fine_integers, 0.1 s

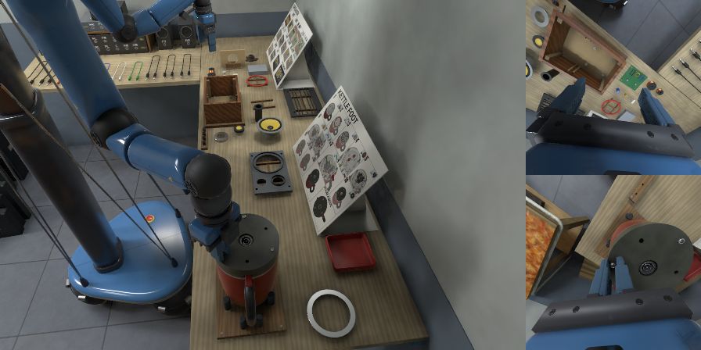R 290 -631 234, 0 0 -100, 85 53 0, 14. L 520 309 270, 0 0 -100, -16 99 0, 94. Base. Camera 229 -1019 841, 27 66 -70, 93 -38 0
28995,-63074,23420,15273,27450,-60,1353,52046,30896,27019,2508,-31309,7,9400,0,0,0

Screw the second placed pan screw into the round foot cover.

28976,-63085,23432,7831,30406,-59,1353,52060,30886,27013,2508,-31307,8,9400,-3,-3,-3
